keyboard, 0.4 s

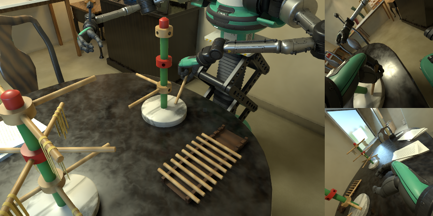R -287 407 957, 69 27 -68, -70 -1 -71, 30, tips 15 24 124, 24 69 126, 6 69 125, -10 40 67, -21 39 59. L 105 524 880, -11 99 8, 75 14 -65, 0, tips 15 -44 123, 24 -52 125, 6 -51 125, -10 -40 63, -21 -39 57. Base. Camera 627, 0 61 79, 100 0 0

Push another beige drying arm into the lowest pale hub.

R> x1 L> d7 f32 w13 q6 ring 0 0 -4 little -1 0 -2
